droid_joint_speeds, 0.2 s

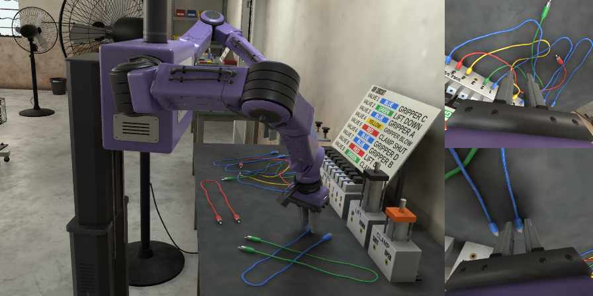R joints 100 27 50 103 -85 -46 37, 485 -64 27, 17 22 -96, -79 61 0, 23. L joints 162 63 7 134 -62 -75 108, 377 309 164, 6 4 -100, -61 80 0, 23. Torso joints 829. Base. Camera 305 -1079 541, -6 95 -30, 100 8 5

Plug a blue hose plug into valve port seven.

[-0.04, -0.03, -0.03, -0.03, -0.07, 0.05, 0.02, 0.76, 0.01, 0.00, 0.00, 0.00, 0.00, 0.00, 0.00, 0.75, 0.000, 0.000, 0.000, 0.00]
